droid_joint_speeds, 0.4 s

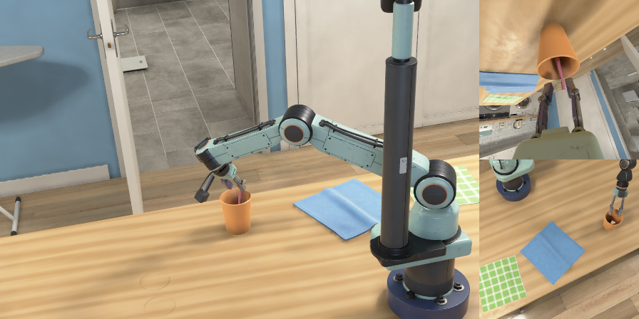R joints -62 62 -7 62 51 47 52, 393 329 133, 50 -36 -79, 58 82 0, 24. Camera -1066 574 993, 87 -16 -47, -21 -97 -7

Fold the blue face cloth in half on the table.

[0.37, -0.70, 0.27, 0.89, -0.45, -0.27, -0.31, 0.71]
